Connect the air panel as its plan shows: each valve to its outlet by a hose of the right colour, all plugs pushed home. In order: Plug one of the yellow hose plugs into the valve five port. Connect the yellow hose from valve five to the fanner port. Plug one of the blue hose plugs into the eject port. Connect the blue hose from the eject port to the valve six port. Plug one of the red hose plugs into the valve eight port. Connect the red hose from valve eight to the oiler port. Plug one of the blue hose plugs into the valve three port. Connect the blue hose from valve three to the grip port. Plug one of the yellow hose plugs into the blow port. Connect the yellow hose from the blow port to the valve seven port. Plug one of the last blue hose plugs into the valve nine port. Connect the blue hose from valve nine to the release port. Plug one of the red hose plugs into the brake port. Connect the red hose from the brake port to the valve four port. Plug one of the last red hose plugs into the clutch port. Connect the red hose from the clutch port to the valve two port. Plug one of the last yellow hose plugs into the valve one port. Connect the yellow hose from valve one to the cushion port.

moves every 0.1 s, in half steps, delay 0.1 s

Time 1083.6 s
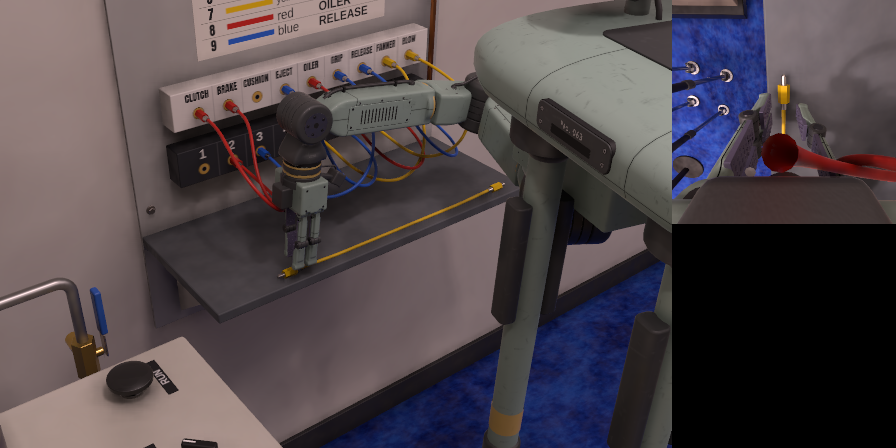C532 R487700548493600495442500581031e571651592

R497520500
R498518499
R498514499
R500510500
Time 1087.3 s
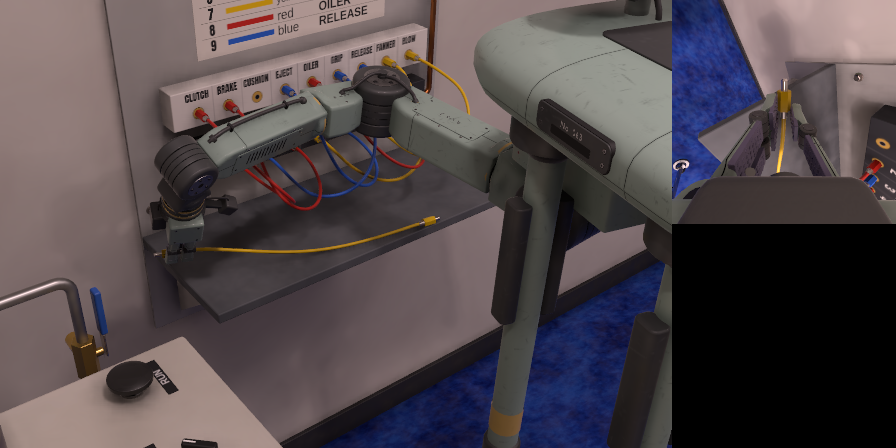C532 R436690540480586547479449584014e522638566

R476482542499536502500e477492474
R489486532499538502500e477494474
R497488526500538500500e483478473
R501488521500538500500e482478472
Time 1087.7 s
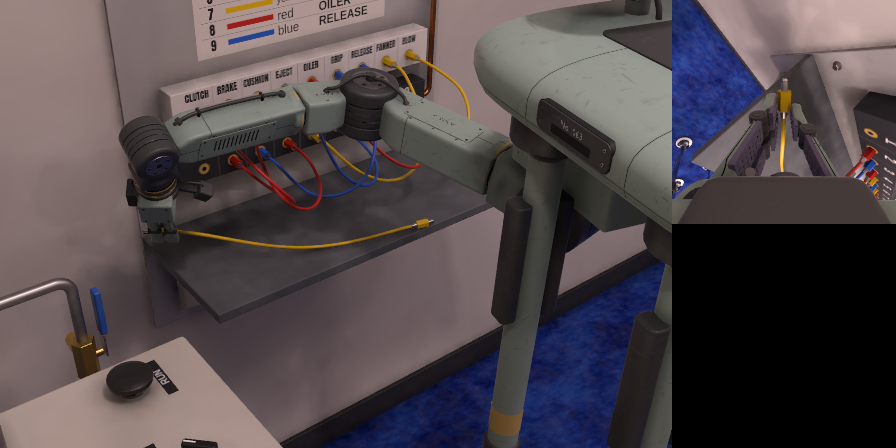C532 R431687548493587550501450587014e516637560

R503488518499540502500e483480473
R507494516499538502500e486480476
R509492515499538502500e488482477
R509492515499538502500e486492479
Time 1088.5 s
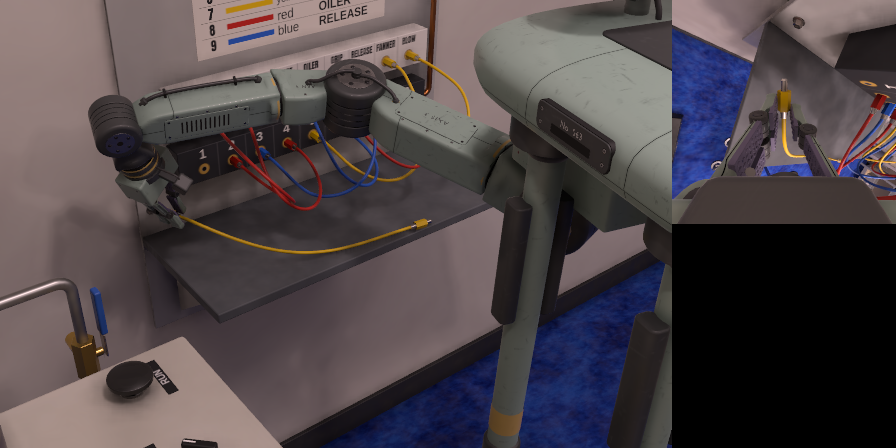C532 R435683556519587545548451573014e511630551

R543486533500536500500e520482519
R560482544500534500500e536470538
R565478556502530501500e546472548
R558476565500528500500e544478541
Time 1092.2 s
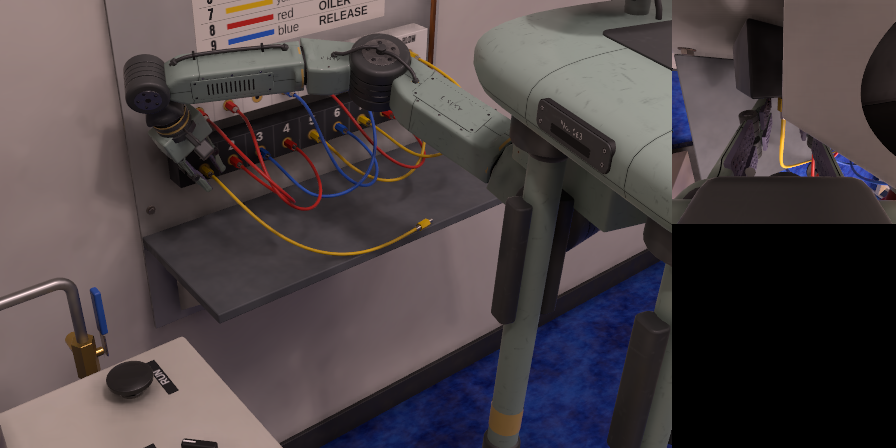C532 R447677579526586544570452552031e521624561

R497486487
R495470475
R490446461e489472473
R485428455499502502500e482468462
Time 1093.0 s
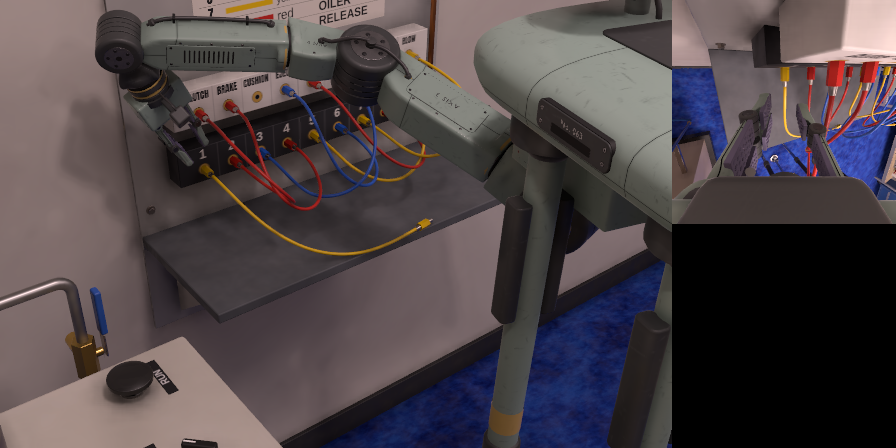C532 R442655566528588539575455548031e515616549

R516424451490522518500e531436484
R546446453489522522500e567442547
R578466458488524521500e589462591
R595478459488528518500e596478597
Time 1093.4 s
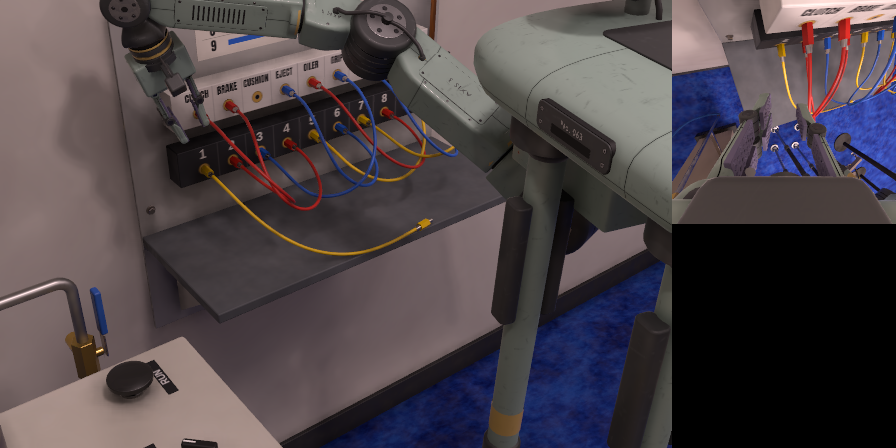C532 R447641555521593529587469537031e519604544

R602486464487530513500e594488584
R605490470485532509500e590492571
R608494475485532506500e592496565
R610498479485532506500e593502560
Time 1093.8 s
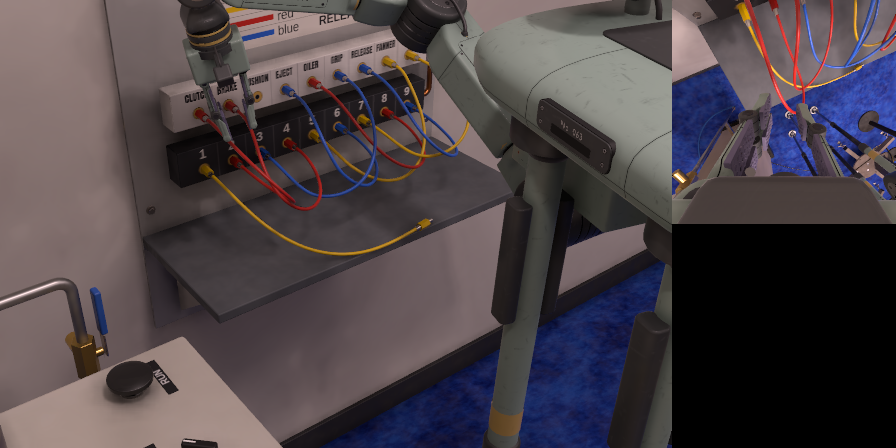C532 R468638548516597517596480520031e539600562

R608502485486532504500e589520562
R609506493487532503500e592526558
R610512502487532503500
R610516507490532502500
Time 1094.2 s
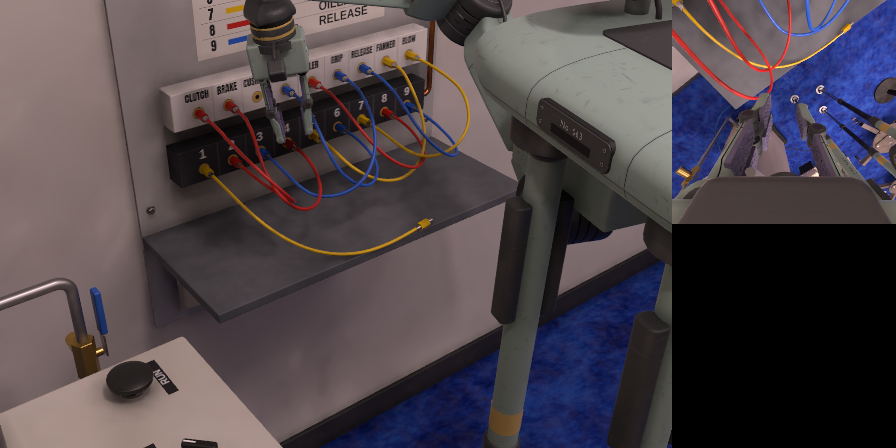C532 R490639545515599506599485499031e559602574

R605524516492532501500
R602532524493532499500
R597540536494530498500
R589544539495528496500
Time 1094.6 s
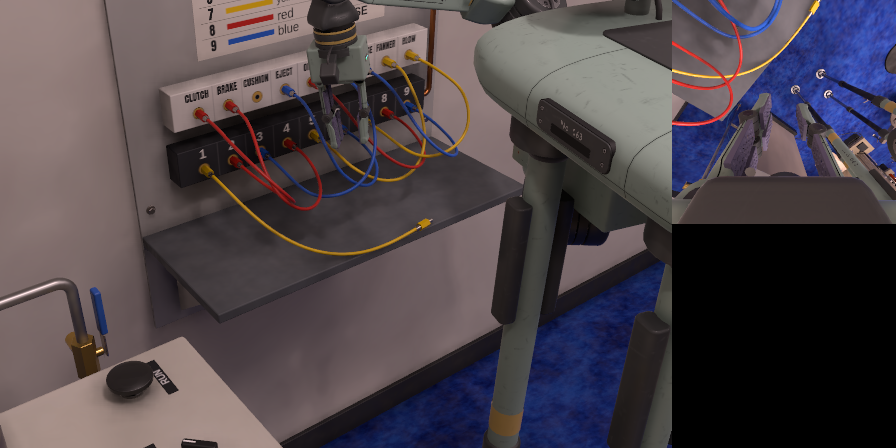C532 R511644549513599497597486478031e582606581

R581554546500530490500e591522502
R572562551506530487500
R562566553514528493500
R560572557519526502500
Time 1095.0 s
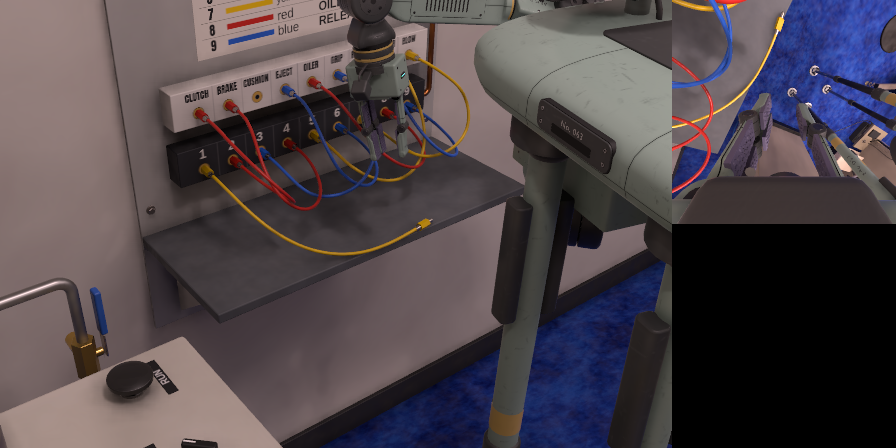C532 R528656559519598496589481458031e601611582

R550574556517526511500e589526483
R543580558509528515500e592532479
R536586558503530515500
R527586553501530514500
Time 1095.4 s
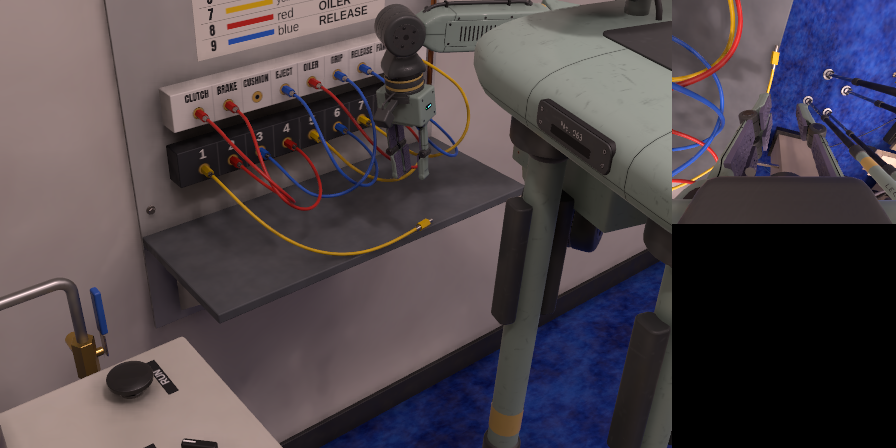C532 R538672571511599501580492440031e619617579

R517588545503528513500
R514584537505524509500
R508568522505516507500
R502544510503508503500
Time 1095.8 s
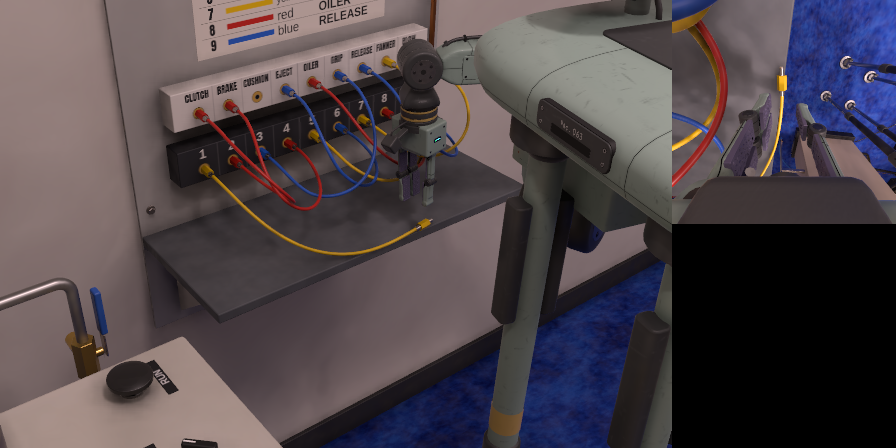C532 R542690579503600502567499426031e629629578

R500522503502504501500
R500508500
hold
hold
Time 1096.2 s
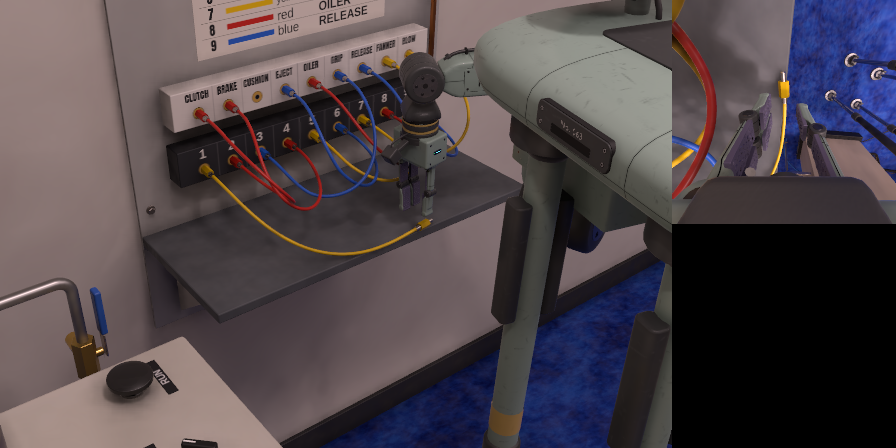C532 R542694580503600502565500424031e630632578

R500518500500496500489e500500500
R503536500500494500500e502510501
R503544500500492500500
R503542500500494500500
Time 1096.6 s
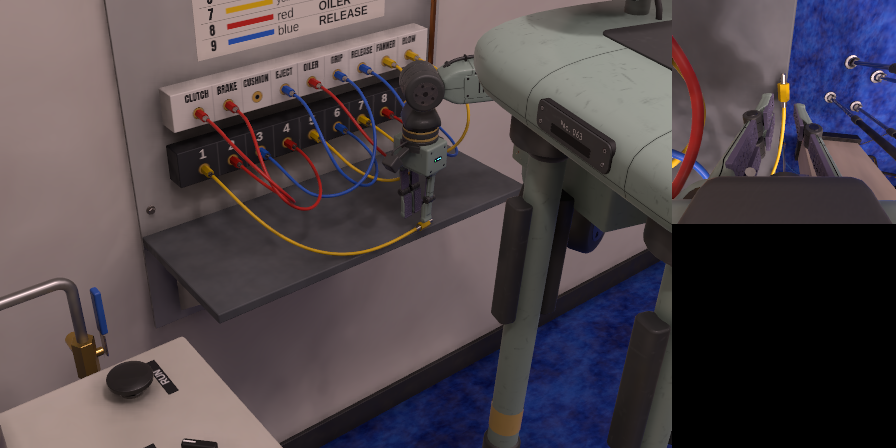C532 R542699580503600502567500426021e631632578

R502532501
R500524500
R500512500
hold
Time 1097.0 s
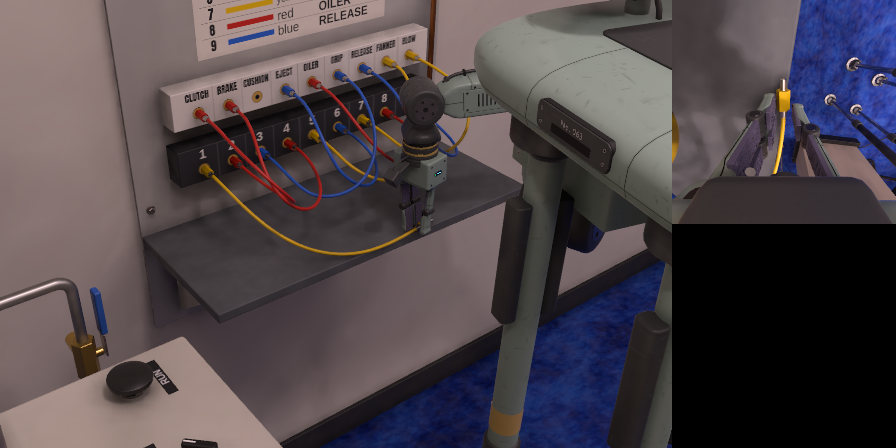C532 R542706580503600502569500427020e631636579

hold
R500502500501500498480
hold
hold
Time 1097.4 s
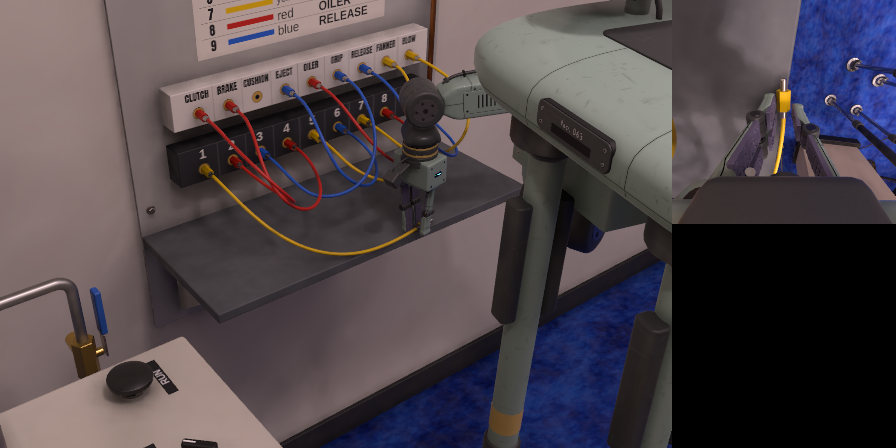C532 R542706580503600503569500427018e631637579

hold
hold
hold
hold
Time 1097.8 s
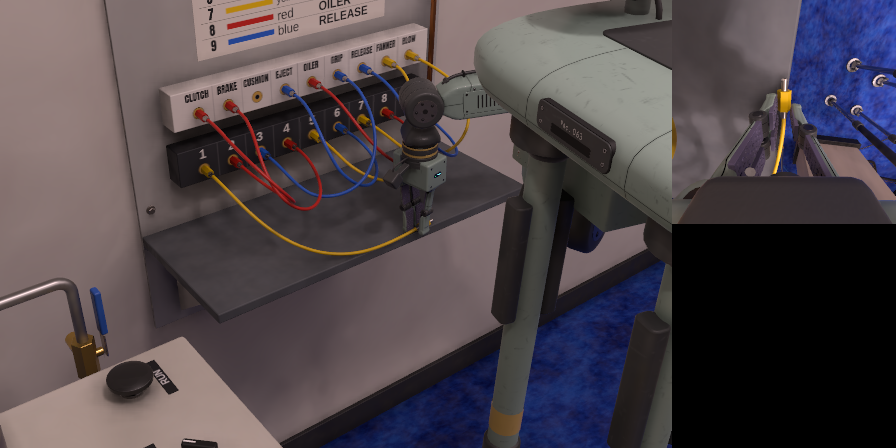C532 R542706580503600503569500427014e630636579

hold
R500482500500498500500
R498462499500496500500
R492440491500486500500
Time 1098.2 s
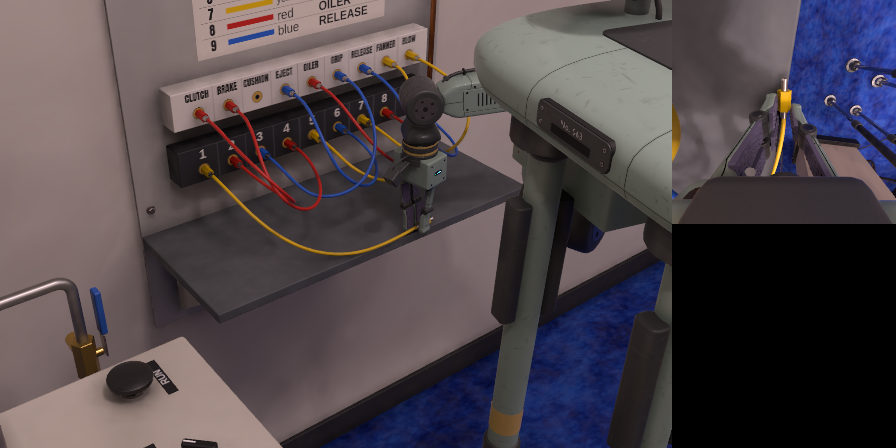C532 R542703580503600503569500428014e630636579

R484434482500476500500
R473440470500468500500e474470507
R466454459500462500500e461474512
R460466454500460500500
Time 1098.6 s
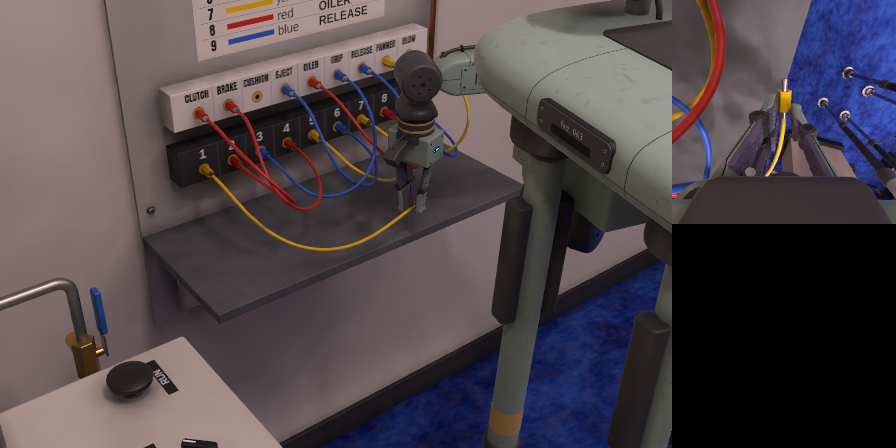C532 R538691575502600504581501442014e628631579

R457472452500460500500
R454474452500460500500
R453474454500460500500
R453474456498462499500
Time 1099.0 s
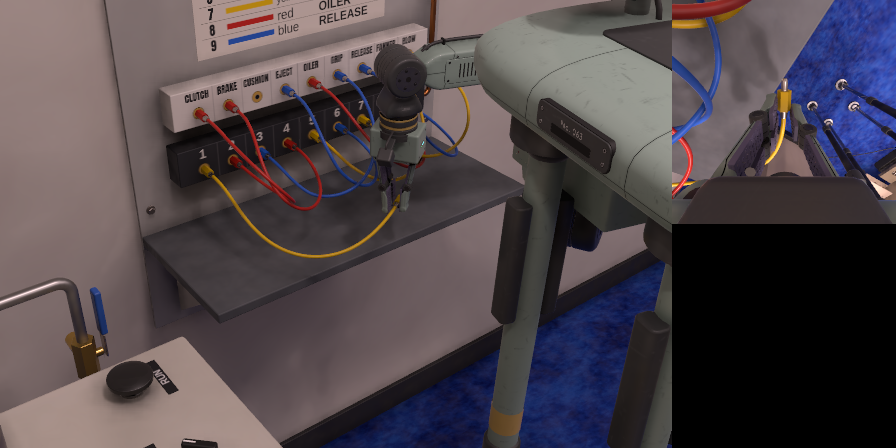C532 R529685565501600505595501468014e618627583

R450472457498462499500
R449470461500462500500
R445468466502460501500e434484511
R443464472500460500500e432482507
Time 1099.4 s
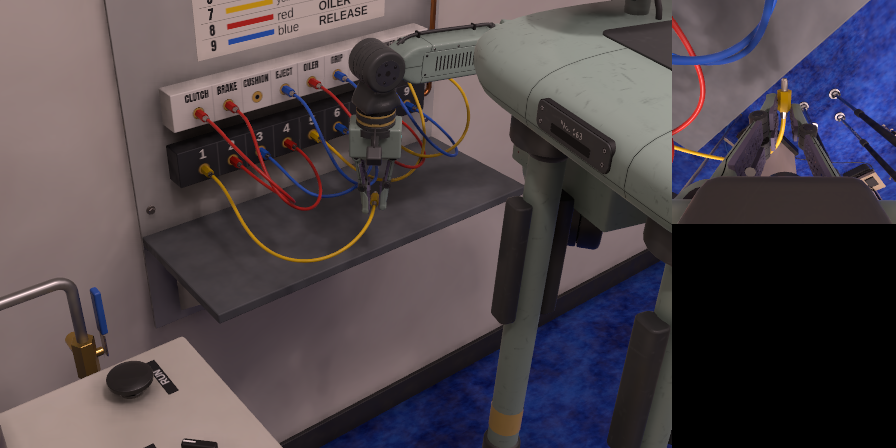C532 R519679557500600505600500495014e604625587

R440458479500462500500e432484504
R431446493499466502500e430484500
R423436509499468502500
R422432529500472500500
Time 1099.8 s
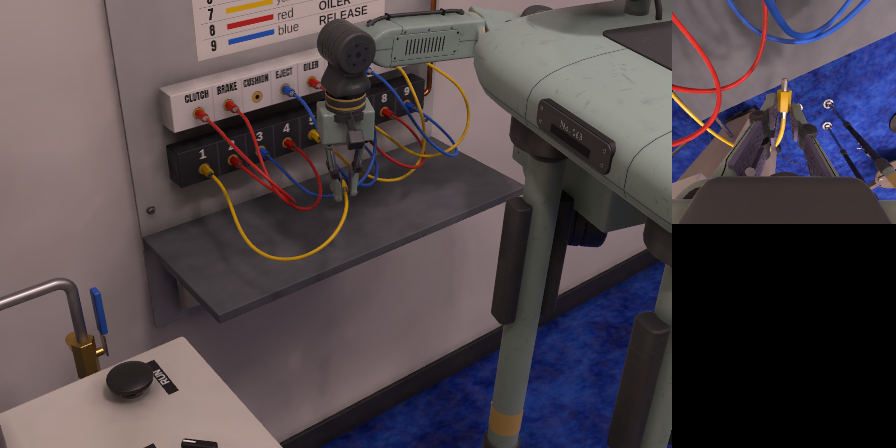C532 R505669554499600505598500522014e589621588

R428434547502476501500
R433440566502476501500
R440448580502476501500
R447458591502476501500e464494494
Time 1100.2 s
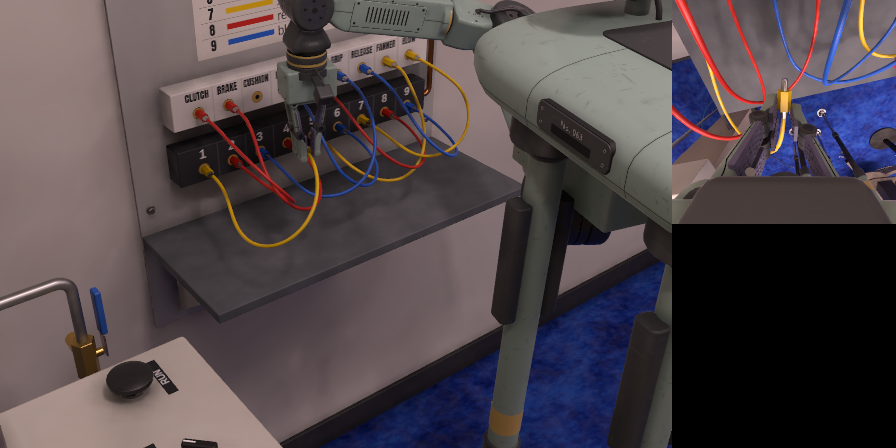C532 R490655565498600504592500540014e576619587

R456468595502478501500e468498495
R459478598502478501500e465502495
R459490591502482501500e464504494
R466496570503488500500e469502493
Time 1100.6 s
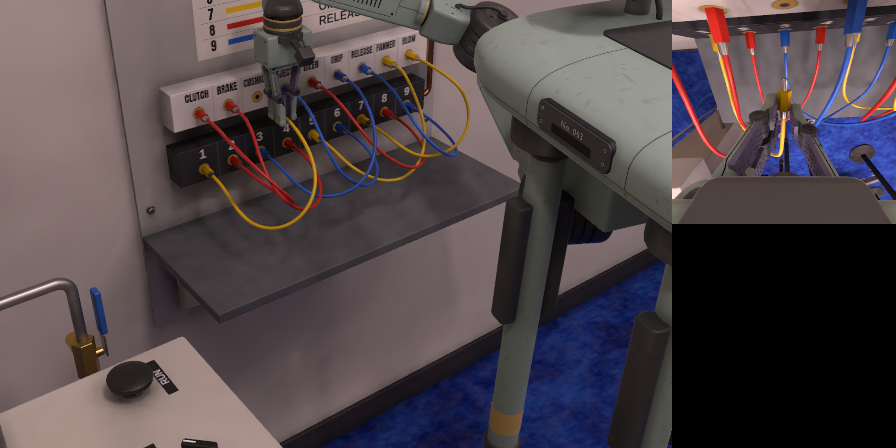C532 R481649584497600502584501554014e568619586

R475500547504494501500e477500494
R485500524
R495502509502500501500
hold
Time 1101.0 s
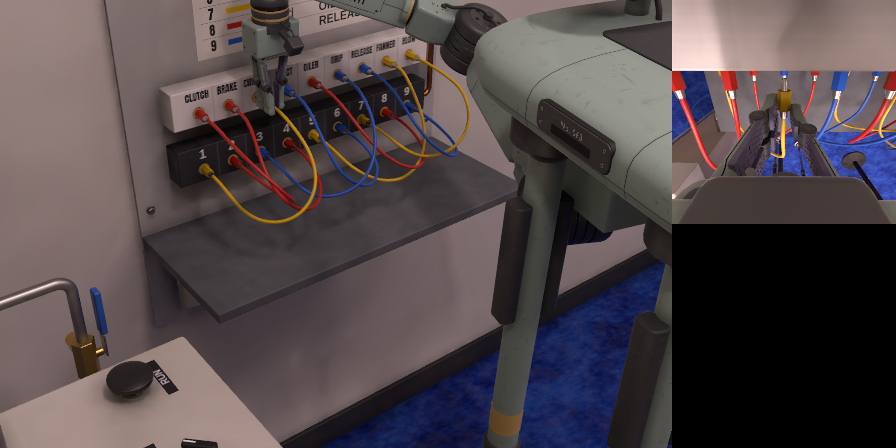C532 R476649593497600504582500558014e562619584

hold
hold
R496500507500496500500
R493500512498494499500
R493500512
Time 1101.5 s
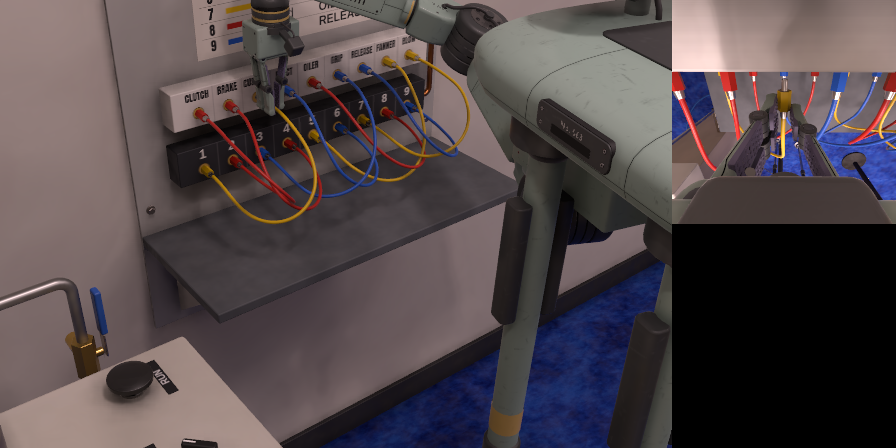C532 R476649593497600504581500559014e562619584

R495500509
R495500506
R494500508
R492500509
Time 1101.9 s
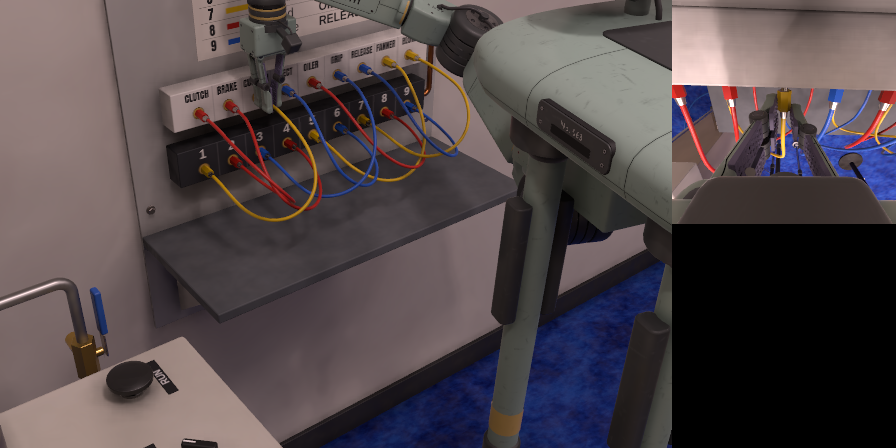C532 R475649595497600503580500560014e560620584

R494500511
R493500512502500501500
R490500515
R491500514
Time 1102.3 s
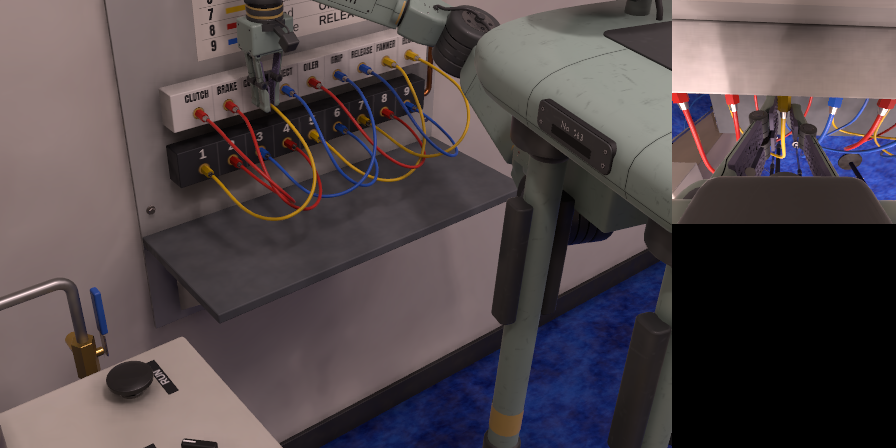C532 R473649596498600503580500560014e558620583

R490500515
R489500517
hold
R494500511
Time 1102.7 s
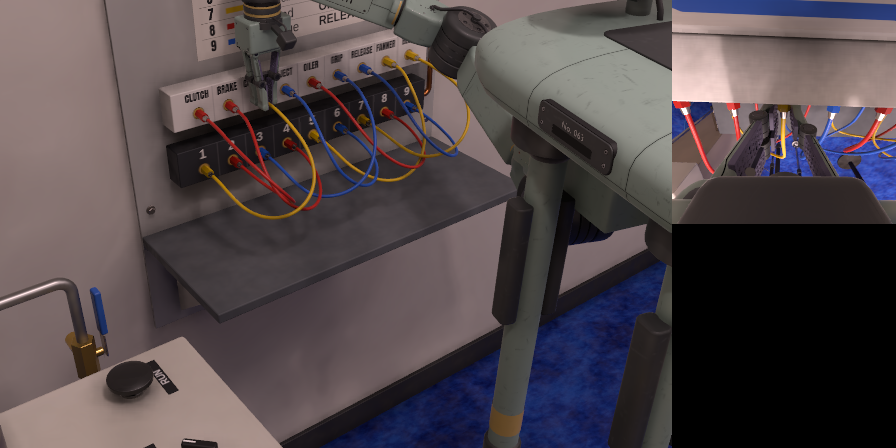C532 R472649598498600502580500560014e557620583

hold
hold
R498500506502500501516
R502500501
R503500497
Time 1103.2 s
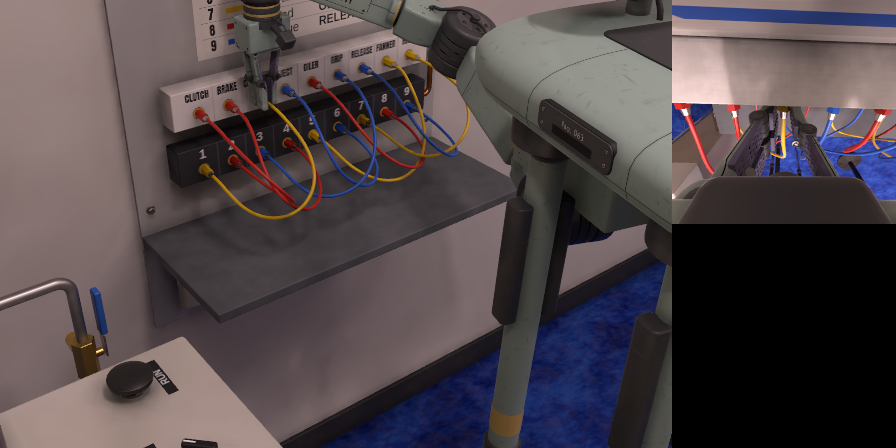C532 R472649598498600502580500560016e556620583

hold
R501498498500500500500
hold
hold
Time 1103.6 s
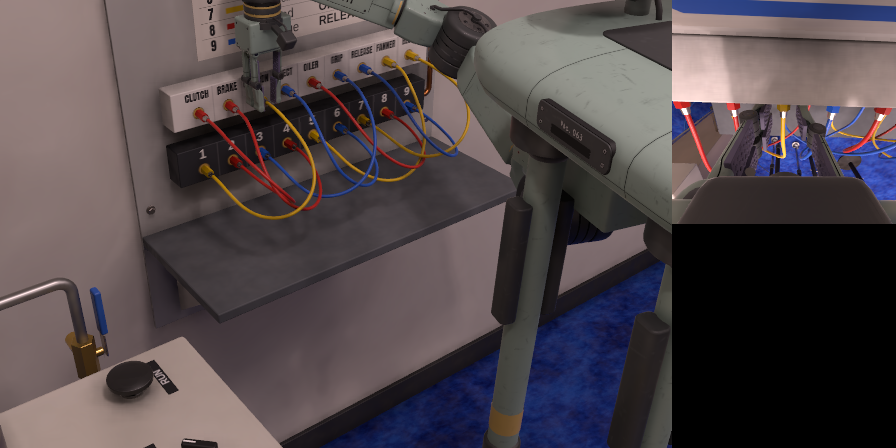C532 R473649598498600503580500560031e557620583

hold
R502484494
R509468486
R521452468502500501500e522470495
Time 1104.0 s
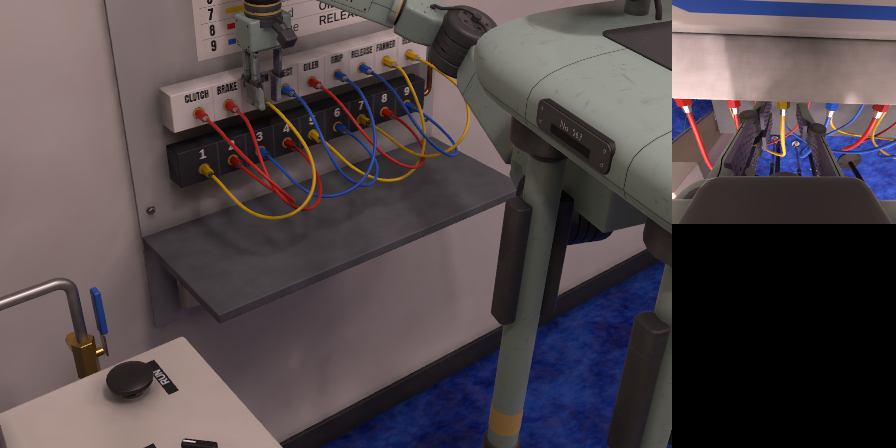C532 R473647597498600502580500560030e557620583

R536448449503502503500e541466497
R548446436506502505500e552466499
R554450428506502505500e557472500
R555454423506502505500e554472497
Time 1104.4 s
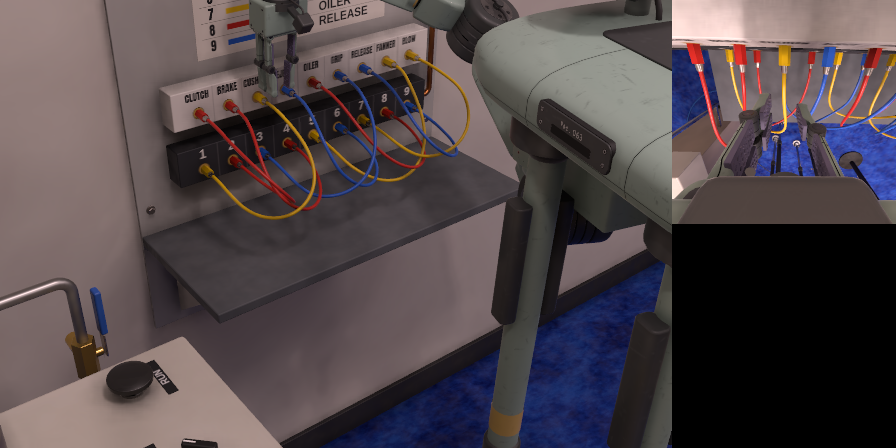C532 R481636586495600506580500560030e564613582

R555460423505502504500e549474496
R549474431505502504500e542482496
R539490446e533490498
R524510468500500500500
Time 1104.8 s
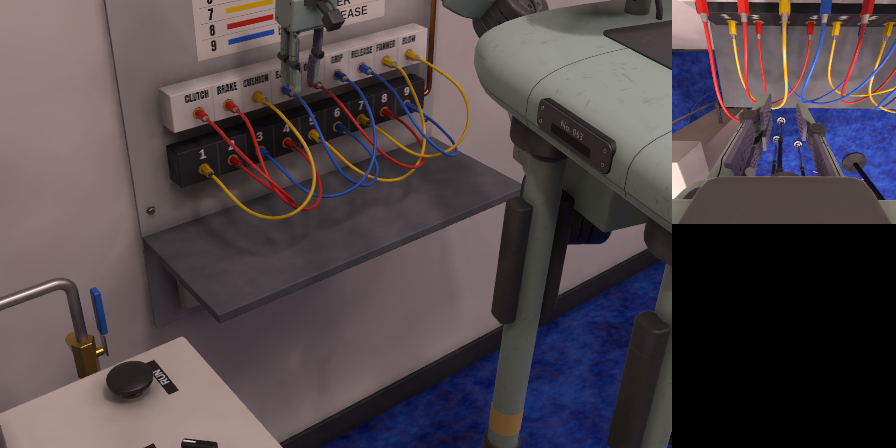C532 R491629571492599511581500558031e575608582

R510522485500500500500
R504518495
hold
R500500500
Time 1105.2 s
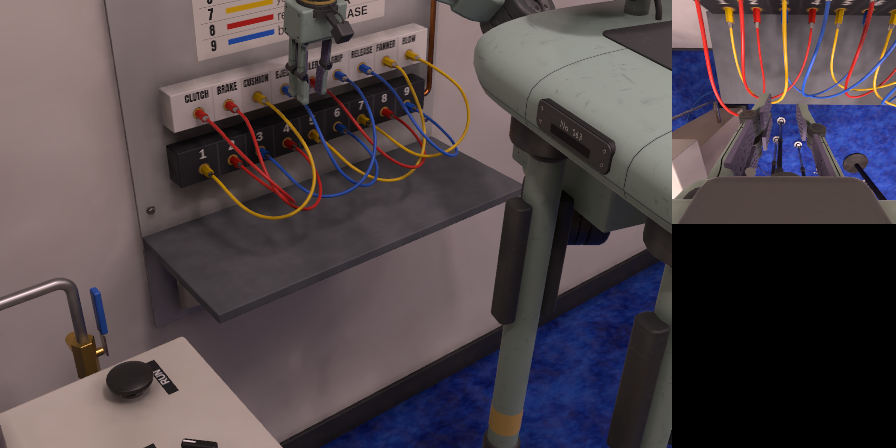C532 R494632568491599512581500558030e578609582

hold
hold
hold
hold
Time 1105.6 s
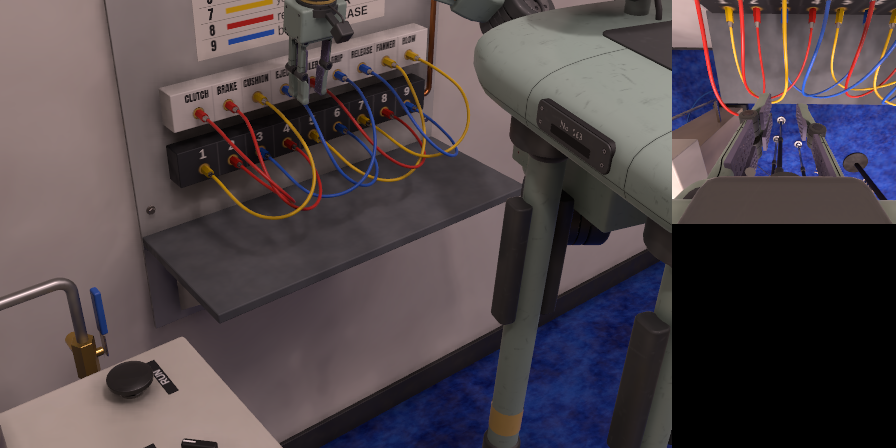C532 R493632568491599511581500558030e578609582

hold
hold
hold
hold
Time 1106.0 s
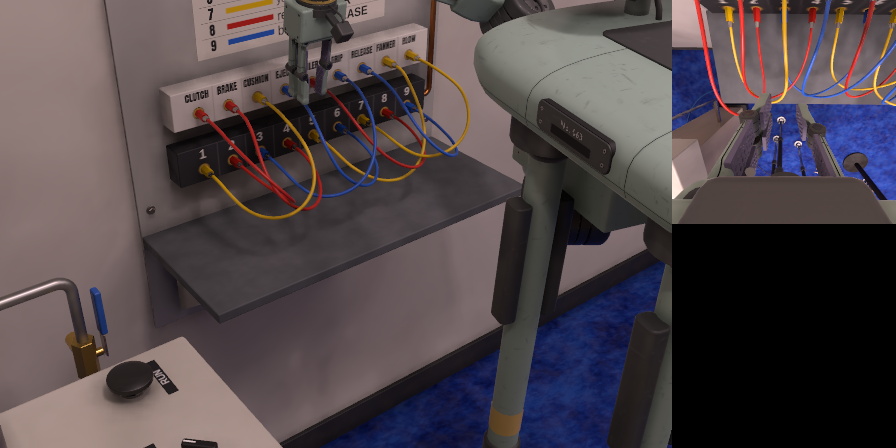C532 R493632568491599511581500558030e578609582

done
